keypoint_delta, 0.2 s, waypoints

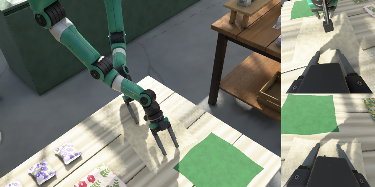R 65 1054 720, 37 76 -54, -83 0 -56, 56. L -53 1054 896, 39 69 -61, -84 0 -54, 56. Base. Camera 1069, -4 70 71, 100 6 0

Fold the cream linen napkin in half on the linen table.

R498503502494502498505502505 L499503502508502507491501496 B500500500
